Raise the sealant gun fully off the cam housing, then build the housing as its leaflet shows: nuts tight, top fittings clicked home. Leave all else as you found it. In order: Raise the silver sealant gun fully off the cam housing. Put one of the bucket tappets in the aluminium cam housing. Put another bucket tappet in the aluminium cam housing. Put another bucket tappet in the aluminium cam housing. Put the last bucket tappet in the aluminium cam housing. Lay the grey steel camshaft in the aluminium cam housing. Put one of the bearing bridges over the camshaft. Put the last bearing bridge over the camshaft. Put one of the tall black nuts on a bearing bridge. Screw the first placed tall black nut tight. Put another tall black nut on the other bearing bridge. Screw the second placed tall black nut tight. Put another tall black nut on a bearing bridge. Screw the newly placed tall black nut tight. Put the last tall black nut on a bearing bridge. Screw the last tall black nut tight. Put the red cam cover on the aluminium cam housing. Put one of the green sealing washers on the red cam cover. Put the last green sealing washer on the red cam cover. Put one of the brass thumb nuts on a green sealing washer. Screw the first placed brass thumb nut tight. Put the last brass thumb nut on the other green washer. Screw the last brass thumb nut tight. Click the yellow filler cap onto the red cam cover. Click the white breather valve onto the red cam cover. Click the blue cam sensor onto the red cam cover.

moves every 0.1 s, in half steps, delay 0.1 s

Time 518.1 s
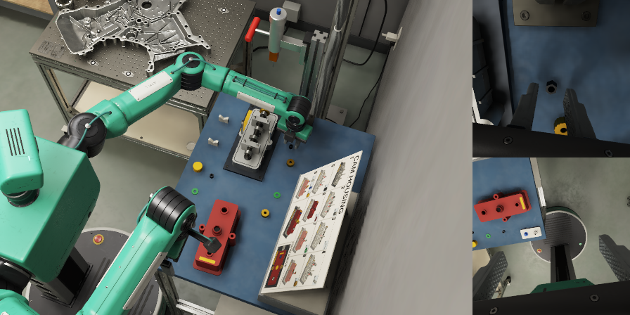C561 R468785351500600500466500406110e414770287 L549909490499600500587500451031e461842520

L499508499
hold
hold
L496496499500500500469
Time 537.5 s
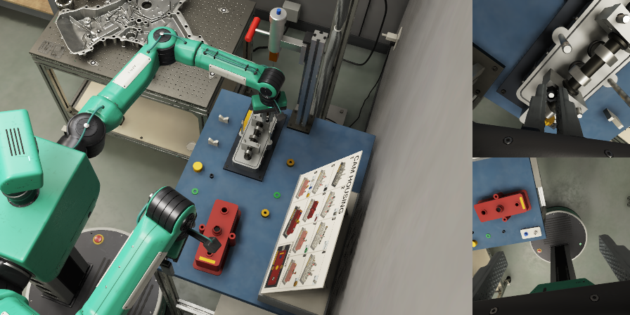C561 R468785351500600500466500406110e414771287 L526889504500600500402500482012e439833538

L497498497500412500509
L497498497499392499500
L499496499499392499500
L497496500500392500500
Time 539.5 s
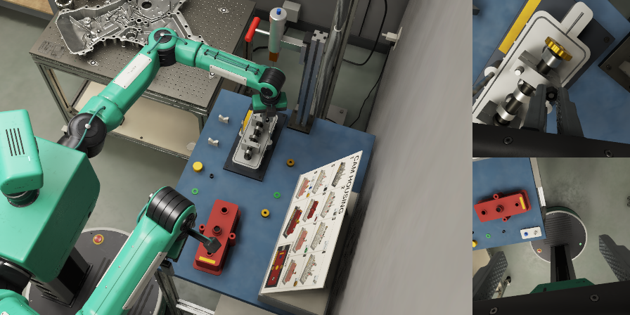C561 R468785351500600500466500406110e414771287 L526889504499600500600501506012e440833537

L499498499500610500500
L499498499500608500500
L497500500500608500500
L497500500500608500500
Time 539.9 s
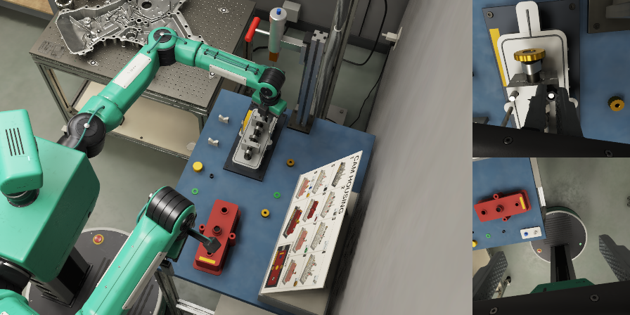C561 R468785351500600500466500406110e414771287 L526889504500600500576500435012e439833538

L499500499500608500500
L499498499500608500500
L499498499500608500500
L499498499500608500500
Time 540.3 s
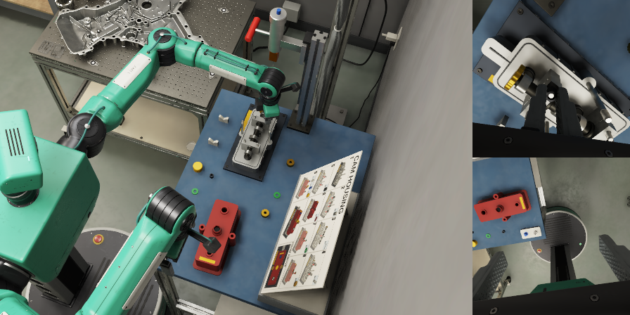C561 R468785351500600500466500406110e414771287 L526889504500600500508500400012e439833538

L499498499500608500500
L497498497499610499500e506494500
L497498497499610499500
L497498497500608500500
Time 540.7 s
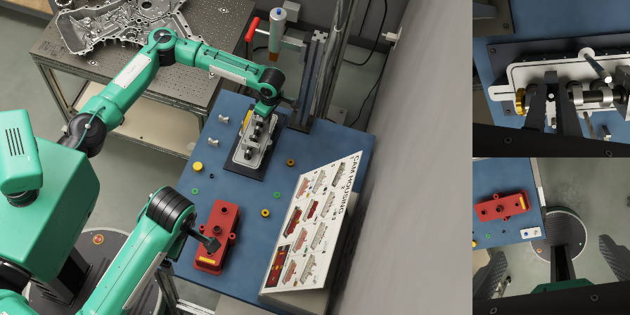C561 R468785351500600500466500406110e414771287 L526889504500600500435500424012e439833538

L497498497500600500500
L497498497500566500500
L497498497500518500514
L497498497500460500509
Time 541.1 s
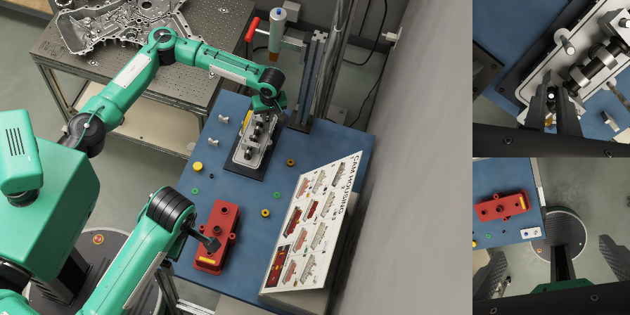C561 R468785351500600500466500406110e414771287 L526889504500600500402500480012e439833538

L499498499500416500500
L499498499501396499500
L497498500501392499500
L497496500500390500500
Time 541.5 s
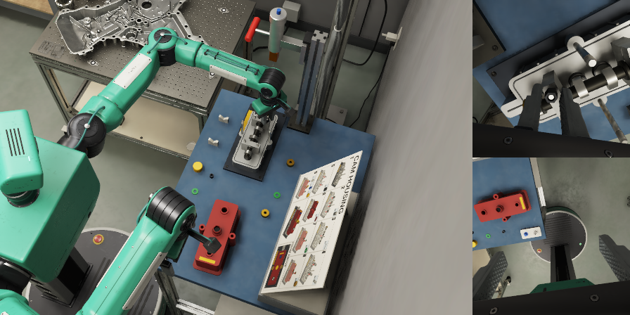C561 R468785351500600500466500406110e414771287 L527889503500600500422500438021e440833537

L497496500500390500500
L497498500500392500500
L497498500500392500500e503496500
L497498500500392500500
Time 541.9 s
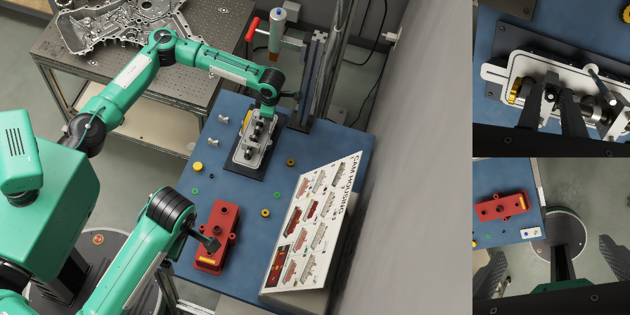C561 R468785351500600500466500406110e414771287 L527889504500600500490500401021e440834537

L499496499501392499500
L496498499500392500500
L496498499500392500500
L497498500500392500500
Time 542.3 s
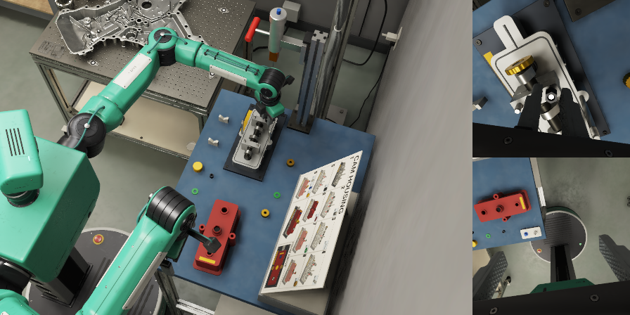C561 R468785351500600500466500406110e414771287 L526889504499600500563500422021e439833538

L499498499501392499500
L499496499501392499500
L497496497500398500500
L496496499499434499500
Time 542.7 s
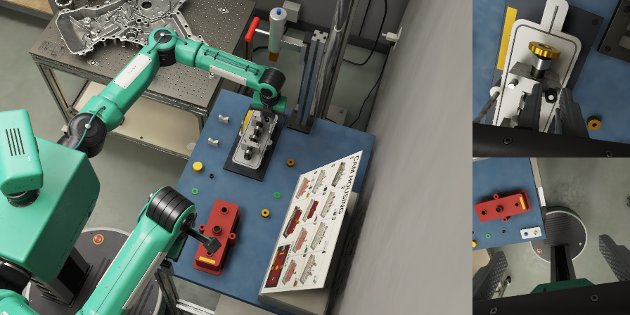C561 R468785351500600500466500406110e414771287 L526889504500600500599500489021e440833537

L496498499500482500479
L499498499500540500500
L500498497500584500500e507494499
L497498497500604500500
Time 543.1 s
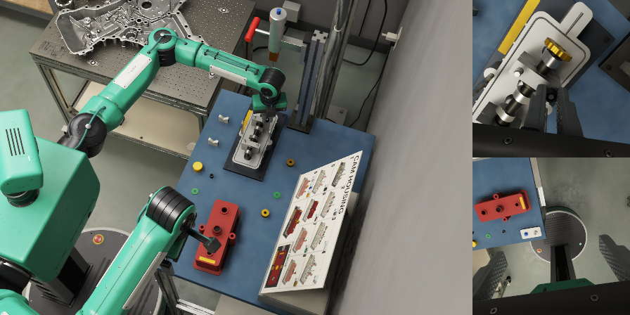C561 R468785351500600500466500406110e414771287 L526889504499600500600501506012e439834537

L497498497500608500500
L497498497500610500500
L497498497500608500500
L497498497500608500500
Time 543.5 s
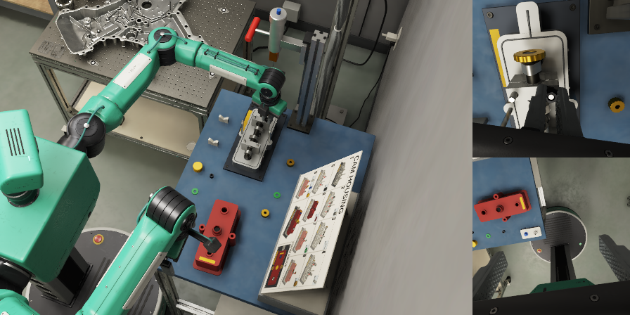C561 R468785351500600500466500406110e414771287 L526889504500600500576500435012e439833538

L496496499500608500500
L496496499500608500500
L496496499500606500500
L496496499500608500500
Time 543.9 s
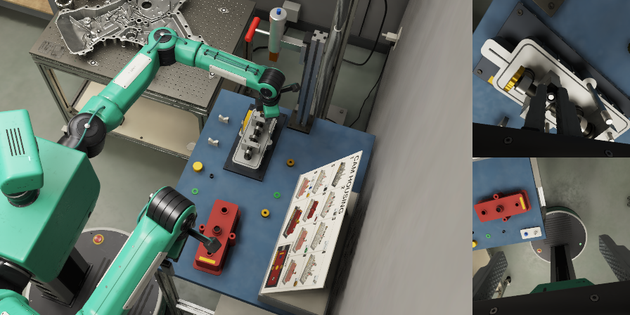C561 R468785351500600500466500406110e414771287 L527889504500600500508500400012e439833538

L496496499500608500500
L496496499500608500500
L496496499500610500500
L496496499500608500500e507496499
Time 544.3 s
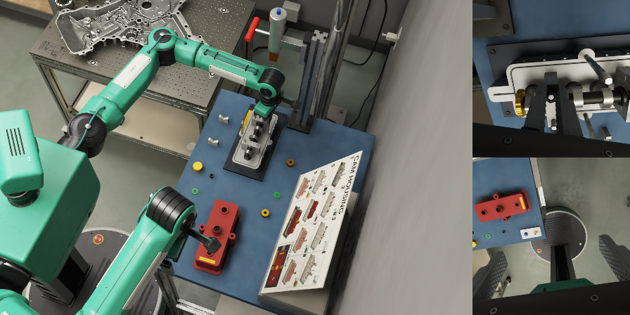C561 R468785351500600500466500406110e414771287 L527889504500600500435500424012e439833538

L496496499500602500500
L496496499500564500500
hold
L497496500500504500500
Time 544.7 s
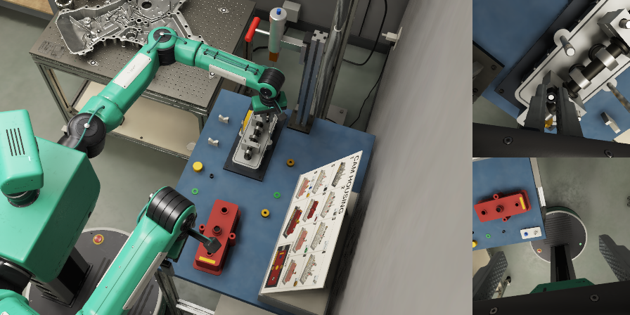C561 R468785351500600500466500406110e414771287 L526889503500600500402500480012e439833538

hold
hold
L496496499500456500515
L497496497500412500509
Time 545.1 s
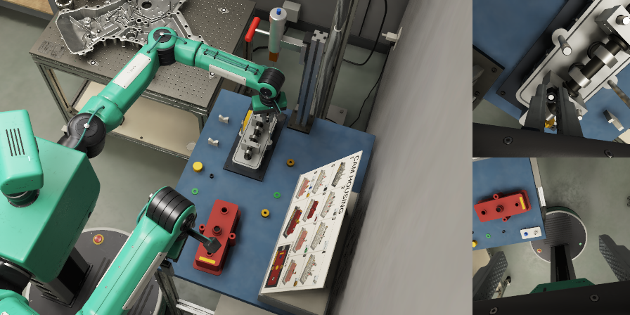C561 R468785351500600500466500406110e414771287 L526889503500600500402500480012e439833538

L497496497500392500500
L499498499500392500500
L499498499500392500500
L497498500500392500500
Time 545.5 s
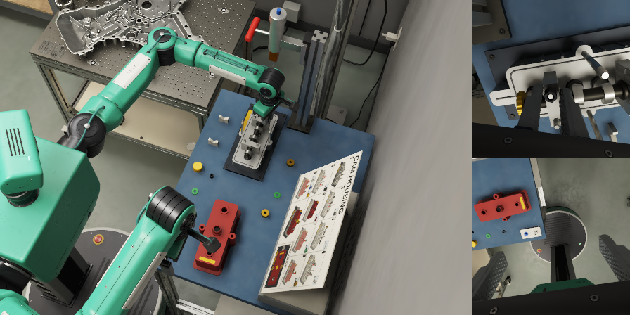C561 R468785351500600500466500406110e414771287 L526889503500600500443500418021e439833538

L497496500500392500500
L497496500500392500500
L497496497500390500500e508498497
L497498497500390500500
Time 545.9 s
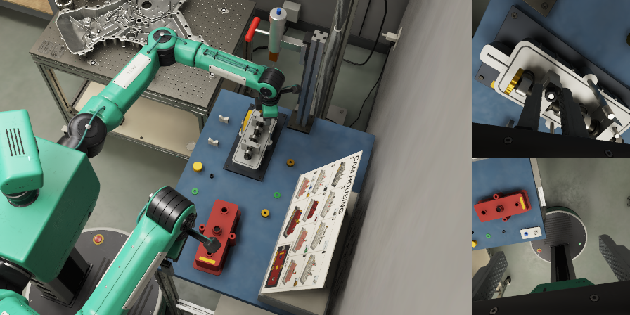C561 R468785351500600500466500406110e414771287 L526889504500600500518500402021e439833538

L499496499500392500500
L497498500500392500500
L497496500500392500500
L497496500500392500500
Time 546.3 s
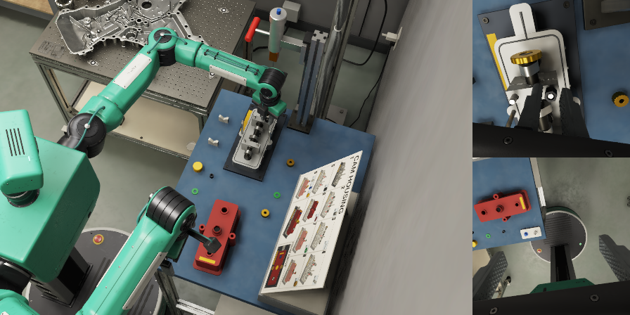C561 R468785351500600500466500406110e414771287 L526889504500600500583500444021e439833538

L497498500500392500500
L499498499501400499500
L497496497501436499500
L497496497500482500479
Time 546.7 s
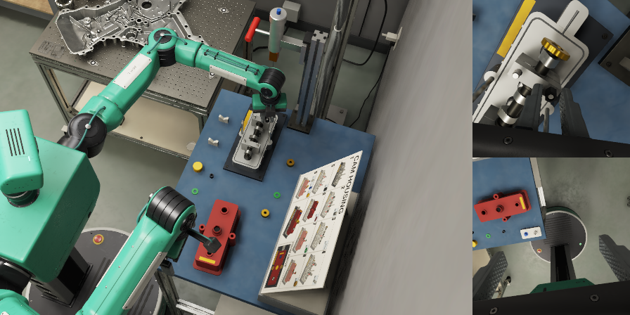C561 R468785351500600500466500406110e414771287 L526889504500600500599500513021e439834538

L497498500500540500500e503494500
L497498500500584500500
L497498500500604500500
L499498499500608500500
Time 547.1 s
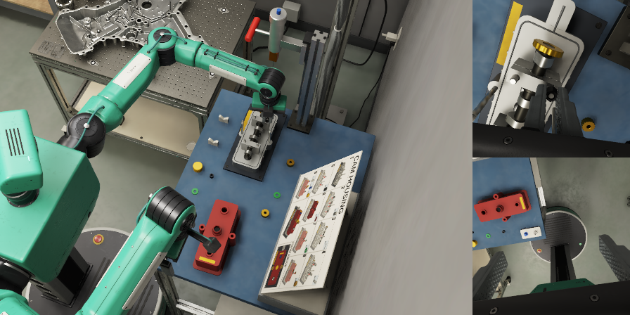C561 R468785351500600500466500406110e414770287 L526889504500600500598500478012e439833538

L499498499500608500500
L499498499500608500500
L499498499500610500500
L499498499500610500500
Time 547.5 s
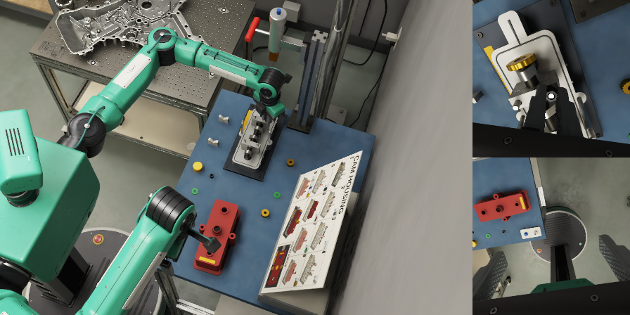C561 R468785351500600500466500406110e414771287 L526889504500600500554500416012e439833538

L499498499500610500500
L499498499500606500500
L499500499500608500500
L499500499500608500500e507496499
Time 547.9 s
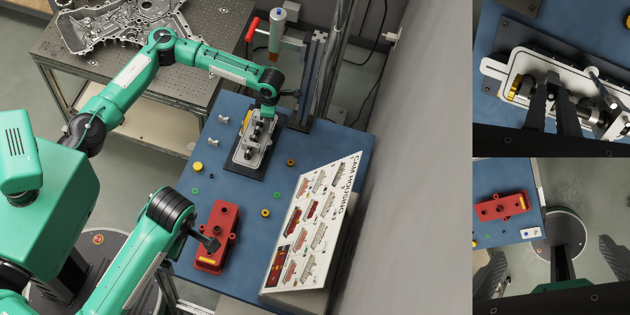C561 R468785351500600500466500406110e414771287 L526889504500600500479500402012e439833538

L499498499500608500500
L500498497500610500500
L499498496500608500500
L499498496500600500500
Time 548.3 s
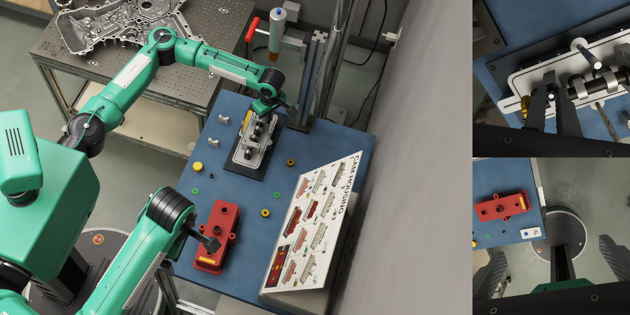C561 R468785351500600500466500406110e414771287 L526889504500600500415500447012e439833538

L499498496499564499500
L499498496499520499515
L497498497500462500509
L497498500500416500500
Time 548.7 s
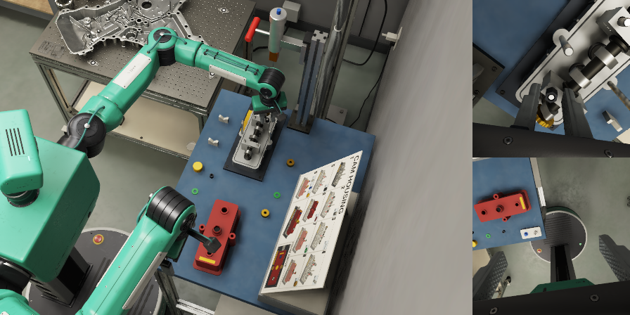C561 R468785351500600500466500406110e414771287 L527889503500600500403500477027e439833538

L497498500500396500500
L497498500500392500500
L497496497500392500500
L497496497500392500500e503496500
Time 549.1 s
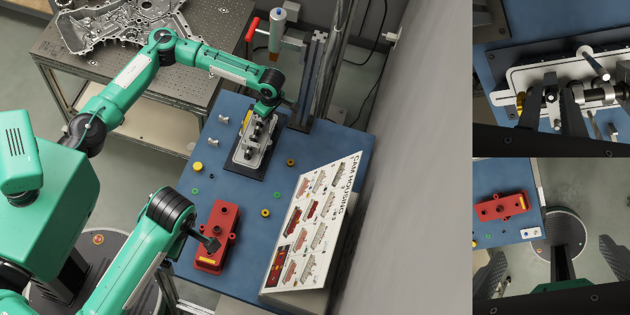C561 R468785351500600500466500406110e414771287 L527890504500600500444500417021e439833538

L496498499500392500500
L497496500501392499500
L497498500500392500500
L499498499500392500500
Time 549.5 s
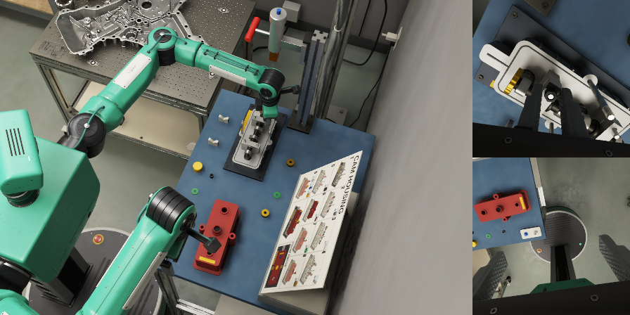C561 R468785351500600500466500406110e414771287 L526890504500600500519500402021e439833538

L499498499500394500500
L497496497500392500500
L497496500500392500500
L497496500500392500500
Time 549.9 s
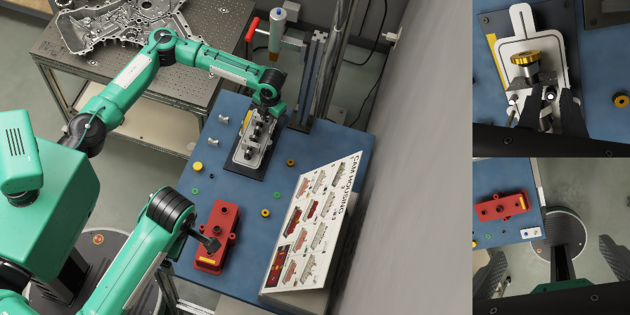C561 R468785351500600500466500406110e414771287 L526890503499600500583500444021e440833537

L497498500501392499500
L497498497501398499500e503496500
L497498497500434500500
L499496499499482499479
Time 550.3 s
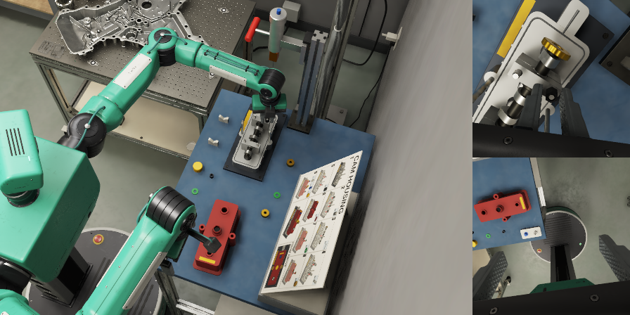C561 R468785351500600500466500406110e414771287 L526890504500600500599500513021e439833538

L497498500500540500500
L496496499500586500500
L497496500500608500500
L497496500500612500500
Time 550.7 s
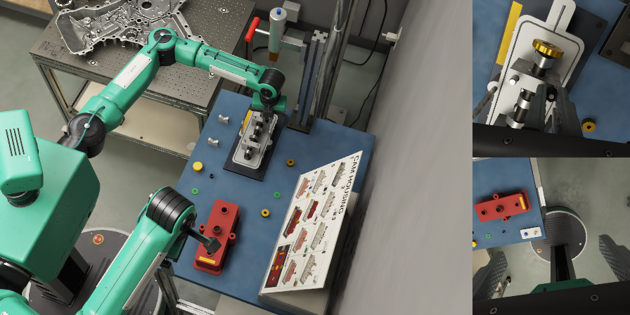C561 R468785351500600500466500406110e414771287 L526890503500600500597500477012e439833538

L497496500500612500500
L497496500500612500500
L499496499500610500500
L499496499500612500500
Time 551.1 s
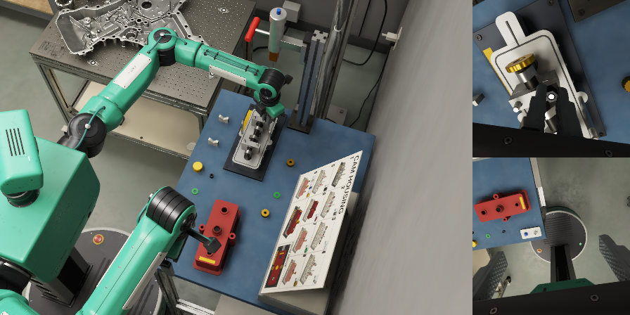C561 R468785351500600500466500406110e414771287 L526890504500600500551500414012e439833538

L499496499500614500500e503496500
L499496499500612500500
L499496499500612500500
L499496499499606499500
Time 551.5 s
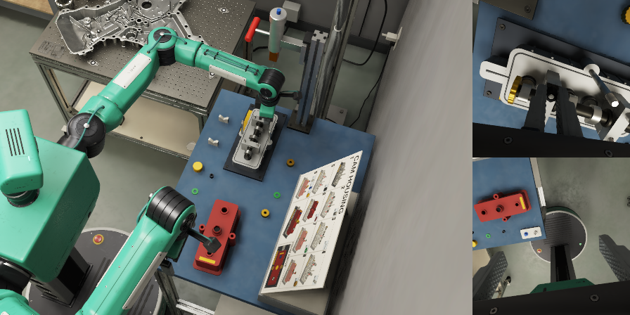C561 R468785351500600500466500406110e414771287 L526890504500600500472500404012e439833538

L499496499499590499500
L499496499500570500500
L497496497500560500500
L497496497500558500500
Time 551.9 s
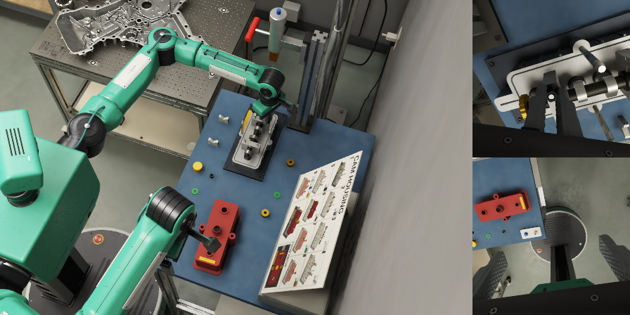C561 R468785351500600500466500406110e414771287 L526890504500600500423500437012e439833538

L497496497500558500500
L497498497500556500500
L497498497499538499500
hold
